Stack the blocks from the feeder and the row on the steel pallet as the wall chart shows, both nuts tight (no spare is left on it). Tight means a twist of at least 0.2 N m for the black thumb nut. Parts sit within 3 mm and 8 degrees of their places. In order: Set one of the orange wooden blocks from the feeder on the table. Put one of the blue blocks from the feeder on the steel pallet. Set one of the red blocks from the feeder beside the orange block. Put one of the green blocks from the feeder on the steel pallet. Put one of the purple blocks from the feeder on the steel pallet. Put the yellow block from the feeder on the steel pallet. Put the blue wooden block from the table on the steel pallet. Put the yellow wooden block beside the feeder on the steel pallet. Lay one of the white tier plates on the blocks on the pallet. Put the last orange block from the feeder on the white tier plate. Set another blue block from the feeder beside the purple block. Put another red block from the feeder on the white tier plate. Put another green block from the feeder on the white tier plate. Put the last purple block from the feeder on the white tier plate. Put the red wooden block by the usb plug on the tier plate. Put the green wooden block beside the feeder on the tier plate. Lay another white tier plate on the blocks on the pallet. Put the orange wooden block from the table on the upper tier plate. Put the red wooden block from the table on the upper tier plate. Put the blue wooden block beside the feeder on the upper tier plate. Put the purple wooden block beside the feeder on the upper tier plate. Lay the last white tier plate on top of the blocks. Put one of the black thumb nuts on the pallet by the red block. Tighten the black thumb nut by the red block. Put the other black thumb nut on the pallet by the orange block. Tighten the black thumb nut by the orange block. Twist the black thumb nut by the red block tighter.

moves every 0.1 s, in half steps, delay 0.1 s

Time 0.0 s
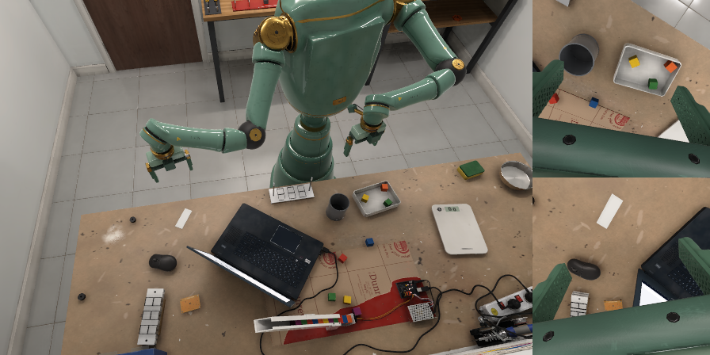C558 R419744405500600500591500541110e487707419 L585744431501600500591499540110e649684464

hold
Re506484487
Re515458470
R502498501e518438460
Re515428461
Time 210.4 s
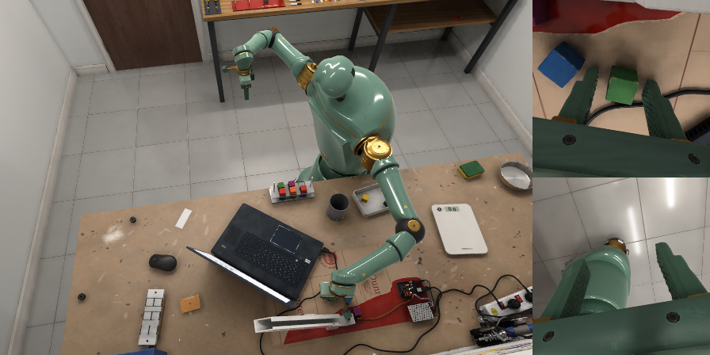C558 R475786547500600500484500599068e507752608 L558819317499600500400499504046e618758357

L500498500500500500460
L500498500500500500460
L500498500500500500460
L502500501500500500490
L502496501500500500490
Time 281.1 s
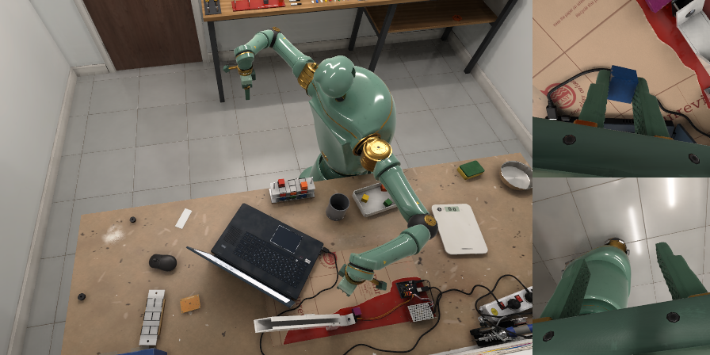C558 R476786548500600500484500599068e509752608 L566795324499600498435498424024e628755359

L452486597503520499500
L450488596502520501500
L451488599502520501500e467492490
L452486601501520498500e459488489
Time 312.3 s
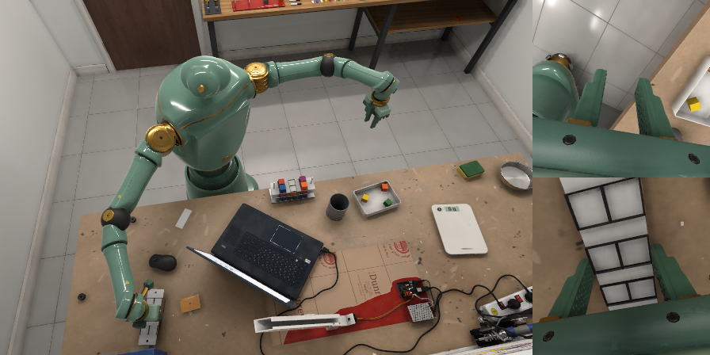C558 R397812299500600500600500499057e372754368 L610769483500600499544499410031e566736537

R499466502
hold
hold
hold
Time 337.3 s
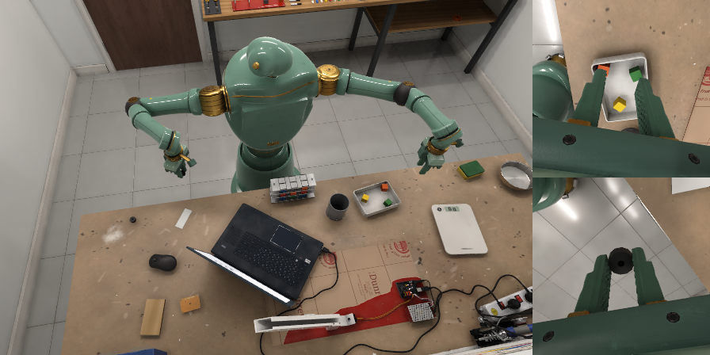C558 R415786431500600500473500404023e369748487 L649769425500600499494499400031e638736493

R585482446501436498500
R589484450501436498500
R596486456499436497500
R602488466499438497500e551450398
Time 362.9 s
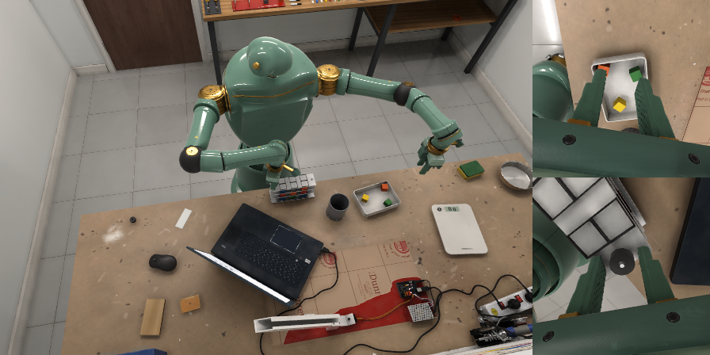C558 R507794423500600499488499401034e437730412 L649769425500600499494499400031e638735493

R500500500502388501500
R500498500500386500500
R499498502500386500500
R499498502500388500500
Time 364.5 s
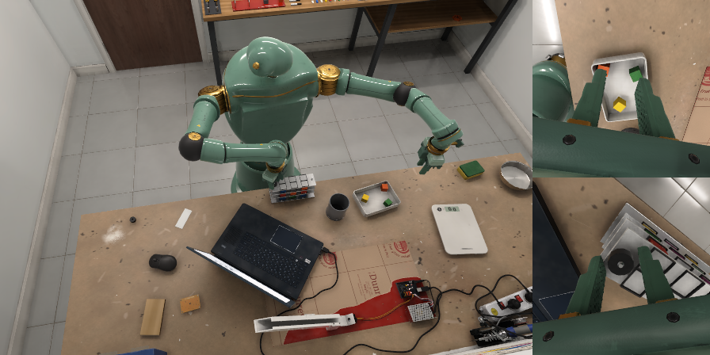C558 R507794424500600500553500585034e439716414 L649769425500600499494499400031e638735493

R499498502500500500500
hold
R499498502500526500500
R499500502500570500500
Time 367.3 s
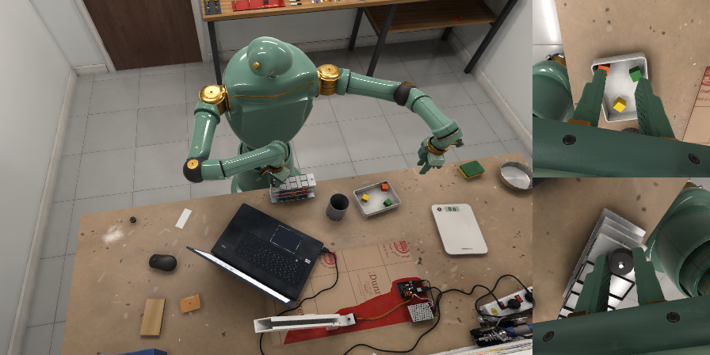C558 R507794424500600500428500570024e436746411 L649769425500600499494499400031e638735493

R499500502500614500500
R499500502500614500500
R499500502500588500500
R499500502500544500500
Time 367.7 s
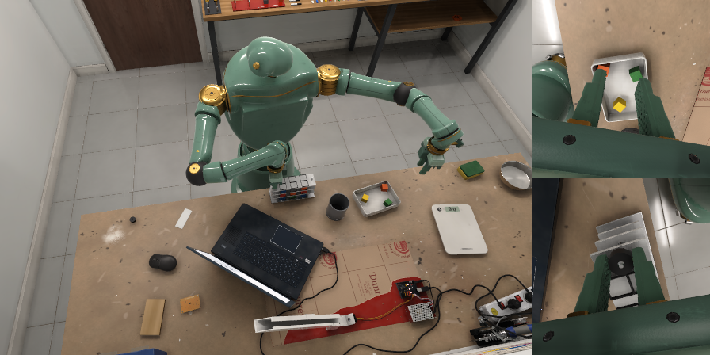C558 R507794424499600500503500600024e437753412 L649769425500600499494499400031e638735493

hold
hold
R499500502500500500516
hold
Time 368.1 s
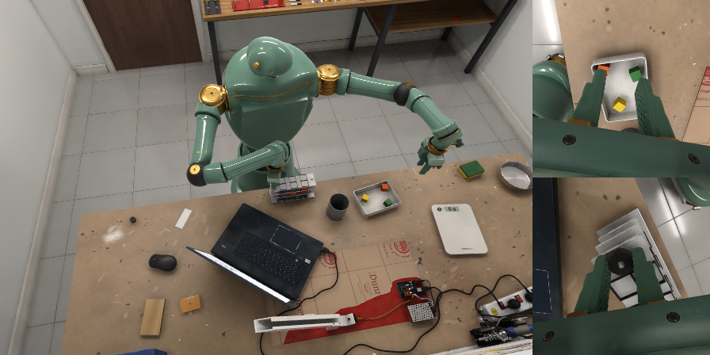C558 R507794424499600500513500599024e438755412 L649769425500600499494499400031e638735493

hold
hold
R499494502
R497476501
R491458500500496500500
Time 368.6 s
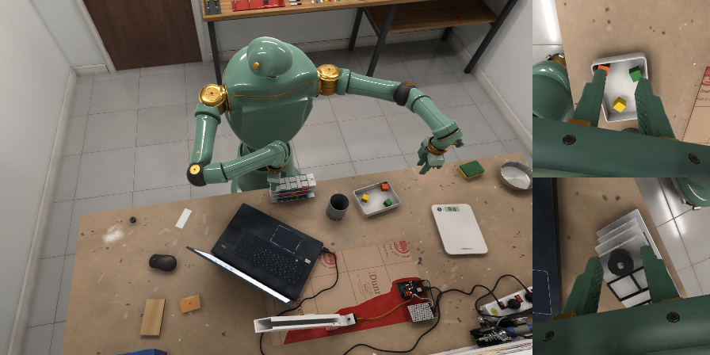C558 R507794424499600500513500599040e438755412 L649769425500600499494499400031e638736493

R467452495500486500500e471474499
R440458490500474500500
R414472484500466500500
R402486482500464500507
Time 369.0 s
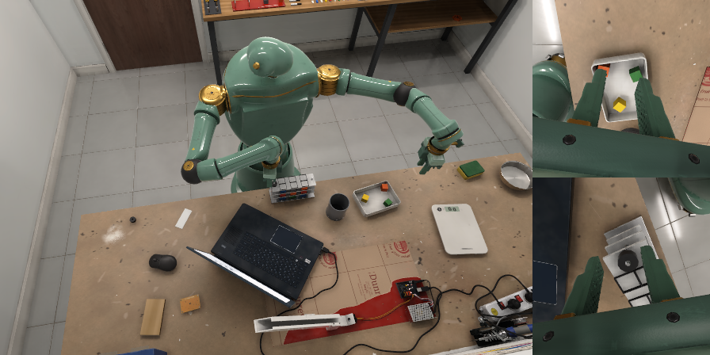C558 R500785423500600500503500600040e432749412 L649769425500600499494499400031e638736493

R394496483500464500500
R390502483500462500500
R388506483500462500500
R388510483501462503500
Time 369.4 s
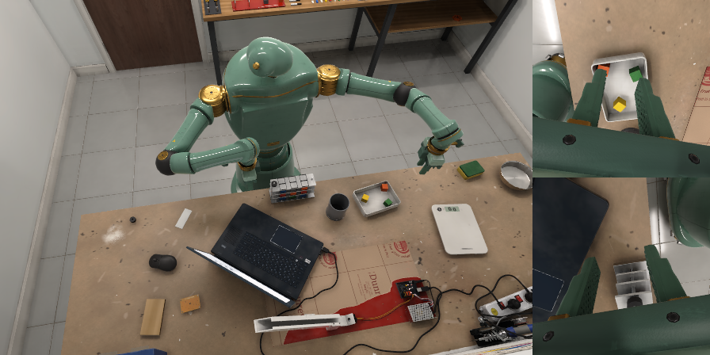C558 R479784419500600499476501597047e408745421 L649769425500600499494499400031e638736493

R390510483501462503500
R389508481499462502500
R391508482499462502500
R391510482499462502500
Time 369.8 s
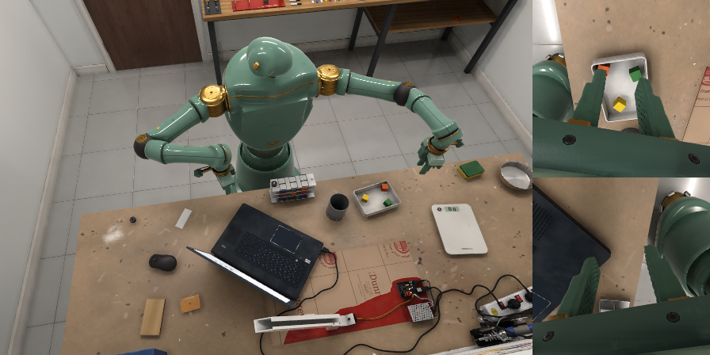C558 R455786415500600500450500587047e387742437 L649769425500600499494499400031e638736493

R393508481500464500500
R393506481499464502500
R392506480499462502500
R389508481499462502500
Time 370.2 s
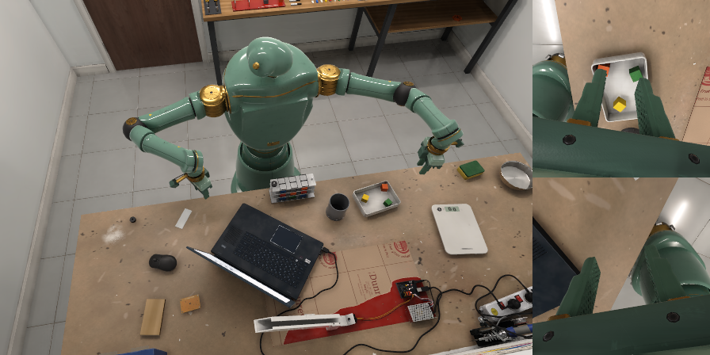C558 R432787410500600500428500570047e376740455 L649769425500600499494499400031e638736493

R388508483499462502500
R392506484499462502500
R393506483499462502500
R393508481499462502500
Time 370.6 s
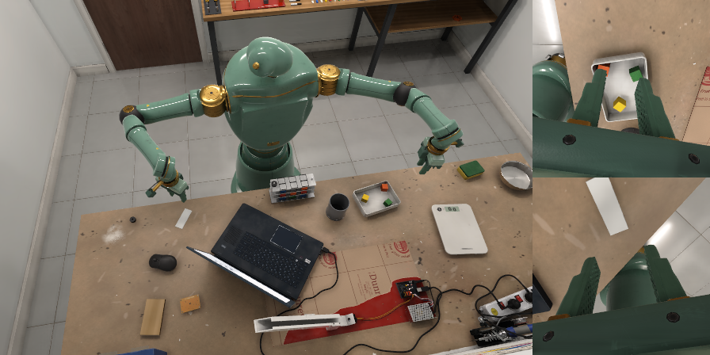C558 R409789406500600500412500547047e371738468 L649769425500600499494499400031e638736493

R392508480499462502500
R388508478499462502500
R390510479499462502500
R393514481499462502500
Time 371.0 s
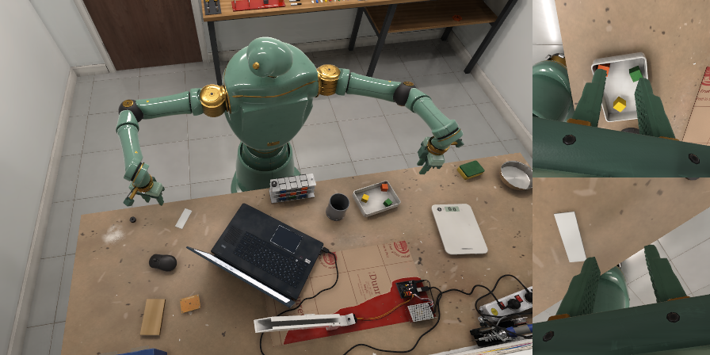C558 R386791402500600500402500521047e370736473 L649769425500600499494499400031e638736493

R396524484499462502500
R404536486499464502500
R428550487499472502500
R459560489499480502500
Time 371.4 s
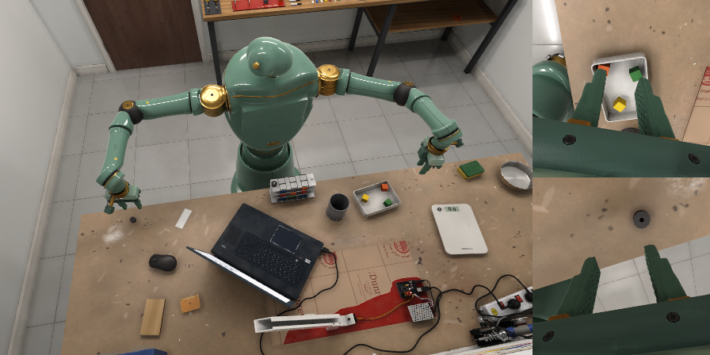C558 R364796398500600500400500493047e370737471 L649769425500600499494499400031e638736493

R481556493
R496544496
R500526500
R502508501500500500500
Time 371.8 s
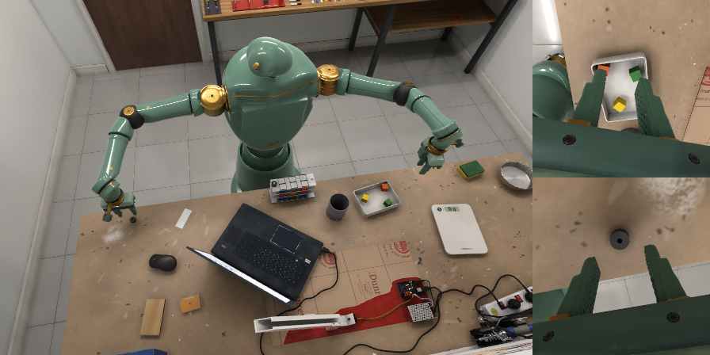C558 R358807397500600500401500484047e371739467 L649769425500600499494499400031e638736493

hold
hold
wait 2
R500514500
R501532498
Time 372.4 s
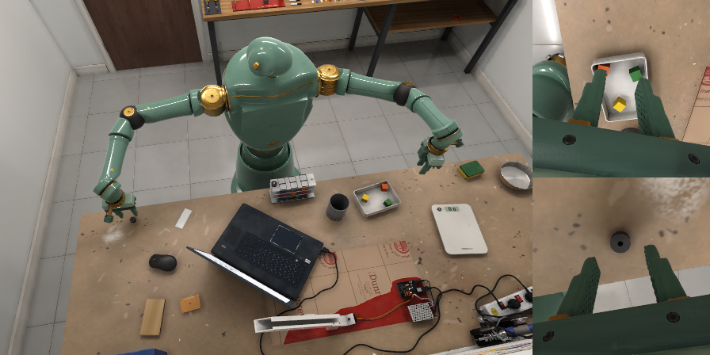C558 R358808397500600500401500484047e371739467 L649769425500600499494499400031e638736493

R500542500
R499540502
R499532502
R500524500
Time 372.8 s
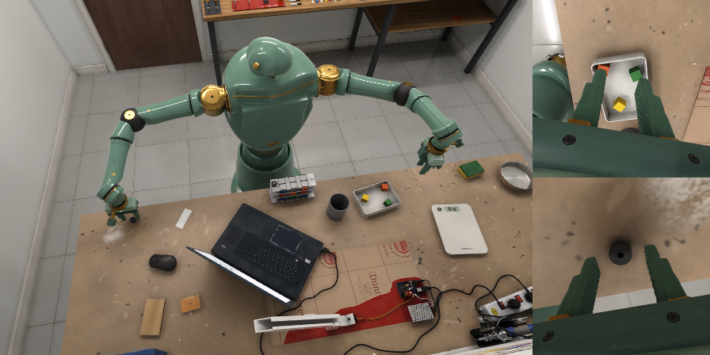C558 R358816397500600500401500484047e372741465 L649769425500600499494499400031e638736493

R500512500
hold
hold
R500500500500500500460
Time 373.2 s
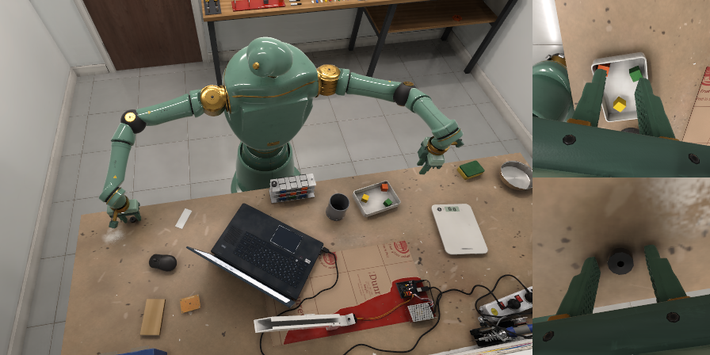C558 R358819396500600500401500484047e372741464 L649769425500600499494499400031e638736493

R500500500500498500460
R499500502500498500460
R499498502
R501486503
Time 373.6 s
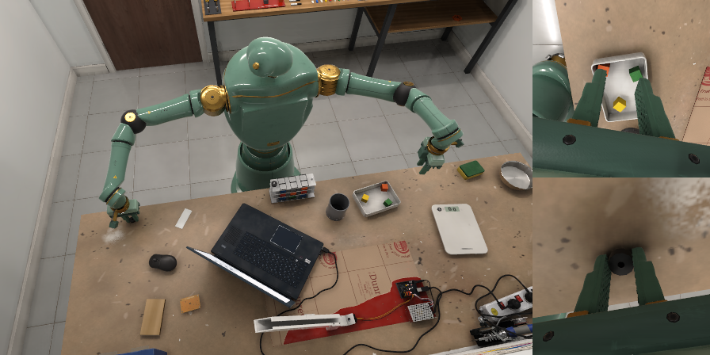C558 R358820396500600500401500483024e372741464 L649769425500600499494499400031e638736493

R502466501
R500454500
R500452500
R500464500
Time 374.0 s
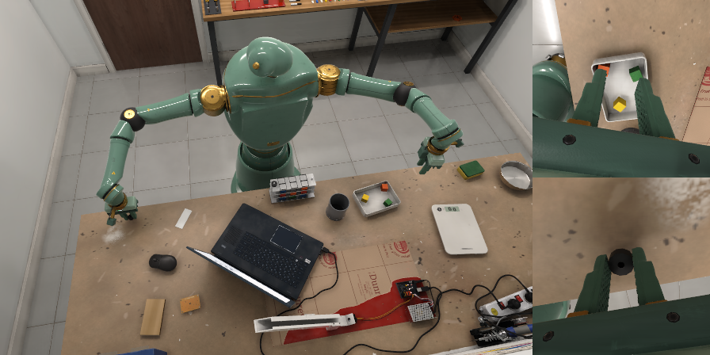C558 R358813396500600500401500483024e371740466 L649769425500600499494499400031e638736493

R500482500
hold
hold
hold
R512474504500490500500
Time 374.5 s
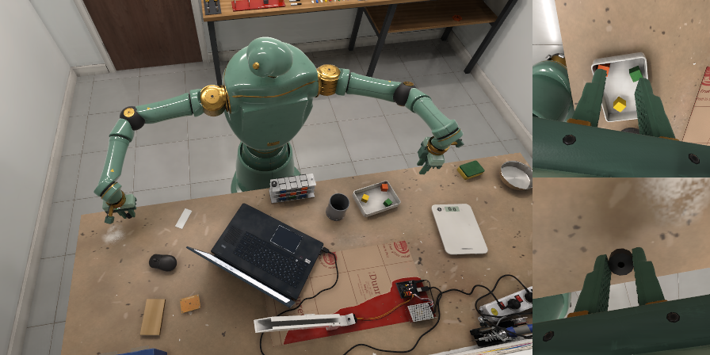C558 R358809396500600500401500483024e371739466 L649769425500600499494499400031e638736493

R529450505500478500500
R555438510500464500500
R581440513500452500500
R597448517500446500500
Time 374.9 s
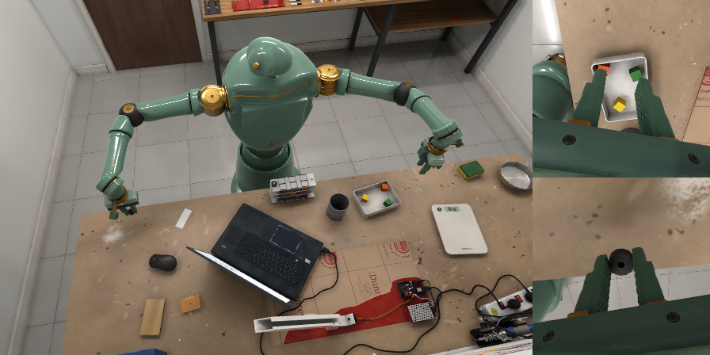C558 R364801397500600499405499469024e370737470 L649769425500600499494499400031e638736493

R602454519501446498500
R606462521503444499500
R607468519503444499500
R607470517501444498500
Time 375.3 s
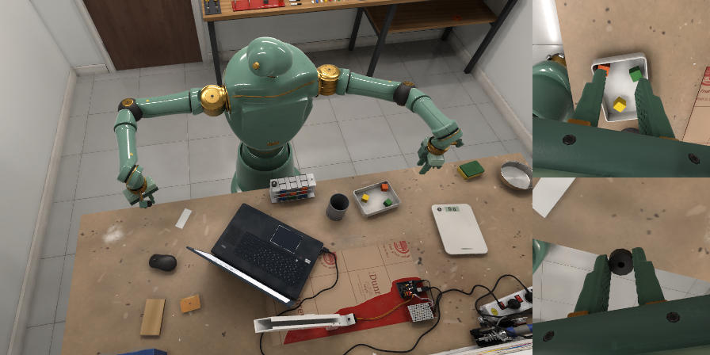C558 R386791401499600499425499434024e370735472 L649769425500600499494499400031e638736493

R608468516501444498500
R608468516501444498500
R610470517503444499500
R610472517503444499500
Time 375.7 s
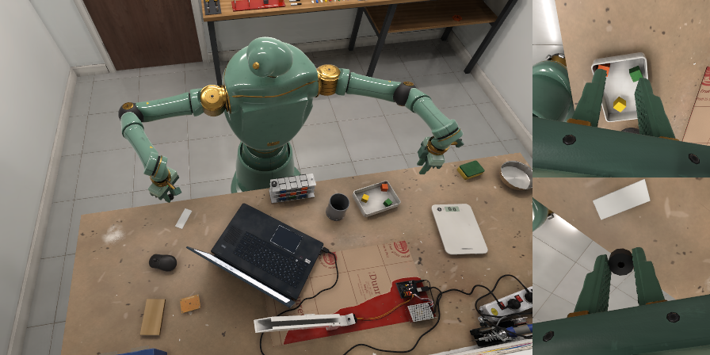C558 R408784404499600499457499410024e371737467 L649769425500600499494499400031e638736493

R610474517501444498500e525518432
R609476518501444498500
R611478519501444498500
R615486519503444499500
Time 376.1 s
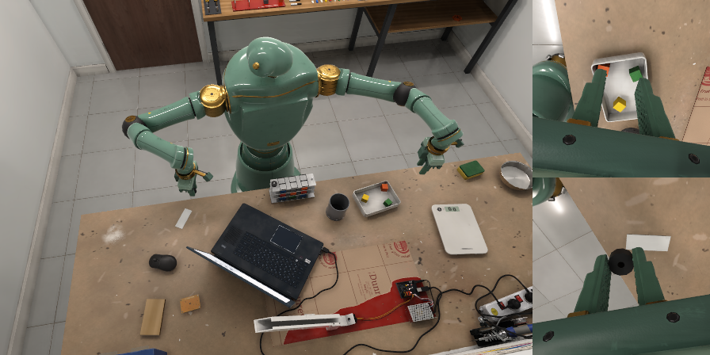C558 R431779408500600499497499400023e377740453 L649769425500600499494499400031e638736493

R615490519503444499500
R615492519501444498500
R615494521501444498500
R614498523501444498500
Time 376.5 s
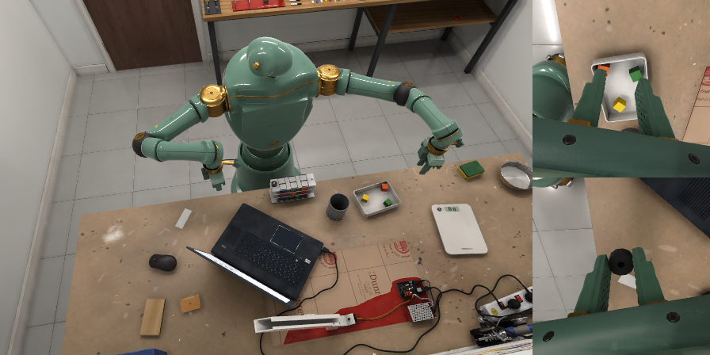C558 R456776412500600500537500407023e390742434 L649769425500600499494499400031e638736493

R614500523501444498500
R615504521501444498500
R614510518501444498500
R614516518499444497500e609506456
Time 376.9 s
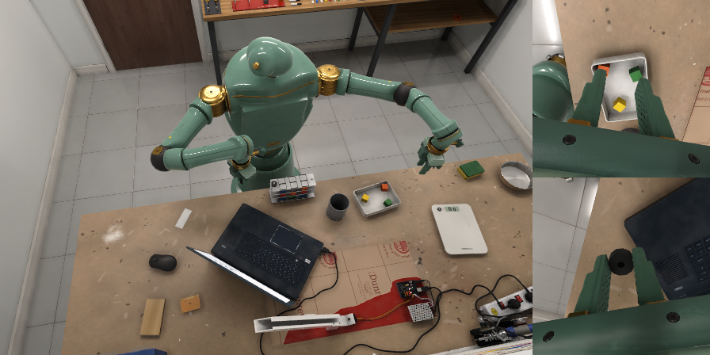C558 R480776417499600500571501430023e410742419 L649769425500600499494499400031e638736493

R610518517499444497500e608508466
R612518517501444498500e609504474
R611518519501446498500e609500483
R612520522499444497500e609500492
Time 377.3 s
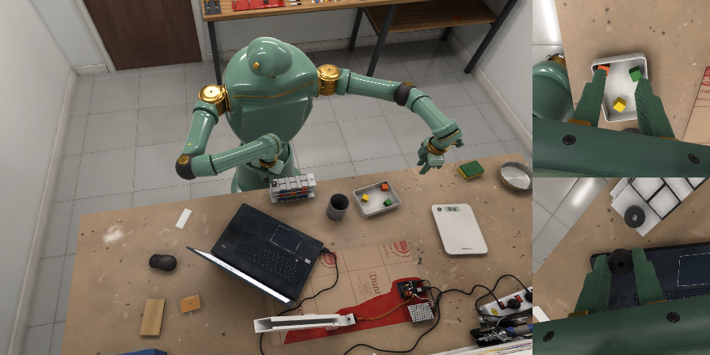C558 R503780421499600500593501464023e433742411 L649769425500600499494499400031e638736493

R610520521499444497500e605498500
R610520521499444497500e606496508
R608520520501446498500e603496513
R602518519501450498500e596494518
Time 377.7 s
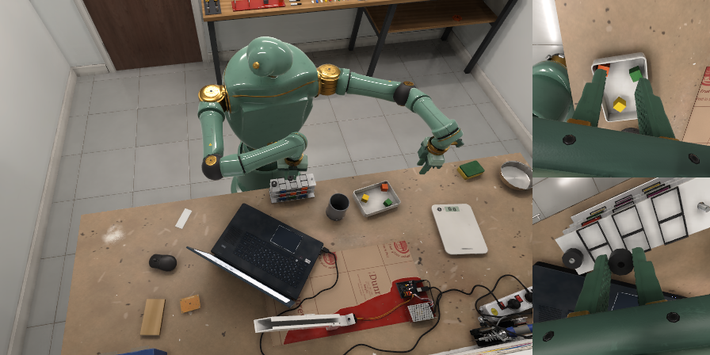C558 R526784425499600500600501504023e457741411 L649769425500600499494499400031e638735493

R590514516499456497500e581494522
R568510511499466497500e564496520
R546506507499476497500e539500515
R526504502
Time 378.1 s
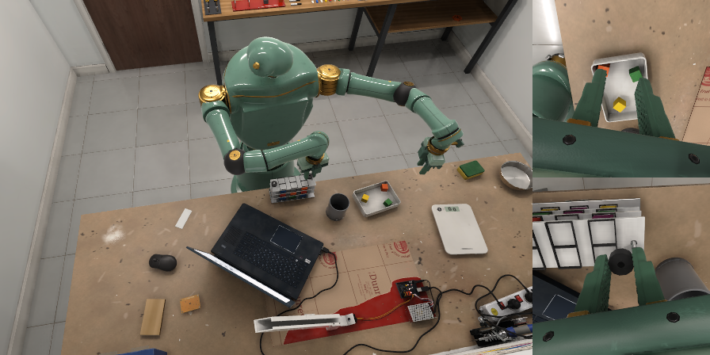C558 R545787429499600500593501536023e474739416 L649769425500600499494499400031e638736493

R509500500500496500500
hold
hold
R494502504
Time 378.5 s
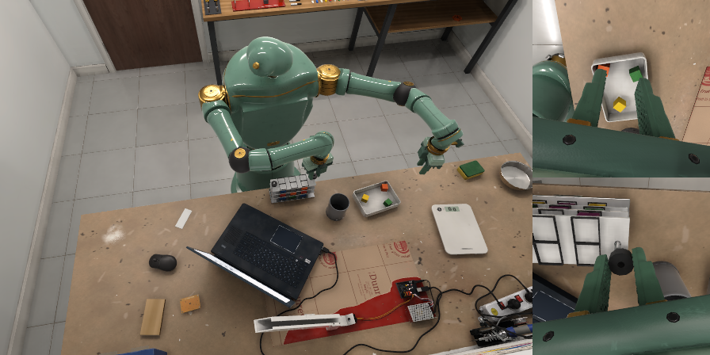C558 R548788429499600500591501541023e477739417 L649769425500600499494499400031e638735493

R489504508
R492506507
R496506503
R497508501
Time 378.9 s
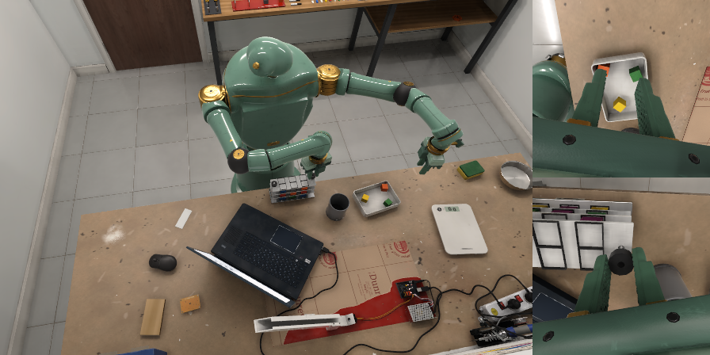C558 R547789430499600500591501541023e476740416 L649769425500600499494499400031e638735493

R497508501
R498508499
R500508500
R499506502
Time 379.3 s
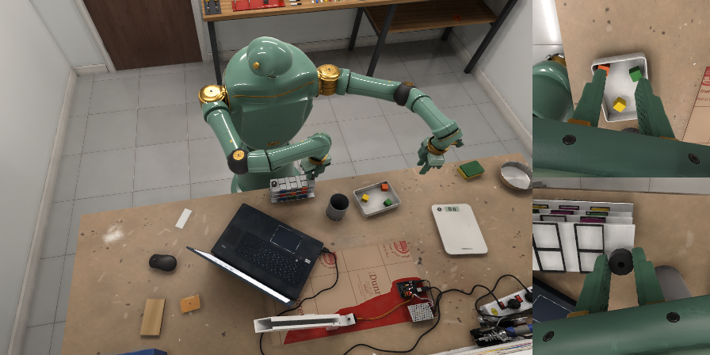C558 R547790430499600500591501541023e476741416 L649769425500600499494499400031e638735493

hold
hold
hold
R498502499
R498506499
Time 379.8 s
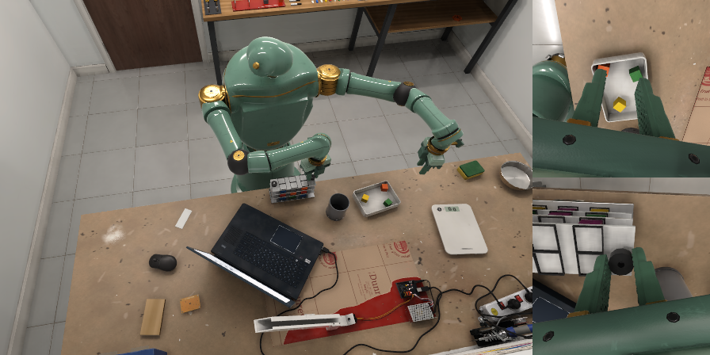C558 R547791430499600500591501541023e476742416 L649769425500600499494499400031e638735493

R498510499
R499510502500508500500
R498506499498544499500
R498502499498582499500e499528502
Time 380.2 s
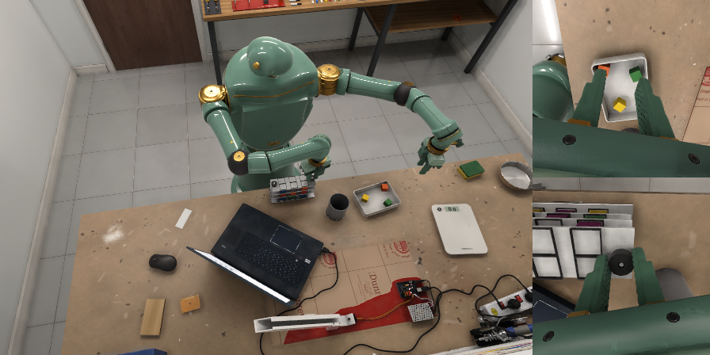C558 R547793430499600500593500536023e476743416 L649769425500600499494499400031e638735493

R500502500500602500500
R500502500500606500500
R500504500500606500500
R498504499500608500500e498510499
